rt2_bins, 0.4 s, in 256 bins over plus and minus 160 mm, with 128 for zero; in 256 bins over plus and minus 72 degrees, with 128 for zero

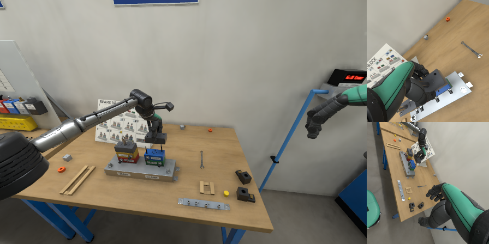R 264 -331 446, 0 0 -100, 87 50 0, 62, tips 15 8 124, 21 85 125, 4 85 125, -13 85 122, -28 88 109. L 615 58 224, -20 6 -98, -94 25 21, 41, tips 16 -19 124, 21 -75 125, 4 -75 126, -13 -74 122, -27 -71 109. Base. Camera 109 -11 602, 85 -10 -52, -11 -99 1

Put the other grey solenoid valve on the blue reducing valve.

0 128 128 128 128 128 128 90 128 128 128 128 128 128 128 128 128 128 128 128 128 128 128 128 128 128 128 128 128 186 128 128 128 128 128 128 128 128 128 128 128 128 128 128 128 119 125 131
